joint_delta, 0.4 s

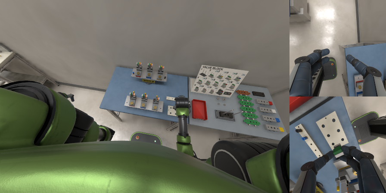R joints -8 -14 117 -19 -67 -150, 433 -204 160, 1 0 -100, -94 35 -1, 12, tips 0 -16 145, 12 17 147, -12 9 145. L joints 79 0 133 47 -109 111, 237 569 337, 11 23 -97, 98 -19 7, 41, tips 0 30 145, 12 -29 146, -12 -29 147. Torso joints 837. Base. Camera 92 13 962, 43 8 -90, 19 -98 0

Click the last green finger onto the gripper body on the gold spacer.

R317616500409321622488t500506498i500491497m500500500 L500500499500500500501t500500500i500500500m500500500 B500500500
